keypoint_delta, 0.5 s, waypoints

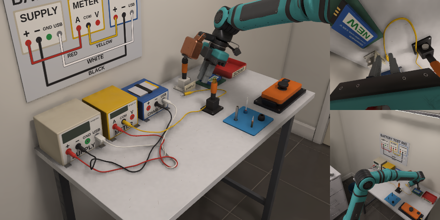R 147 604 1184, -36 91 -19, 46 0 -89, 21. Camera 658, 1 53 85, 100 -1 0

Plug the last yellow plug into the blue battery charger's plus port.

R500541496502499496494499508
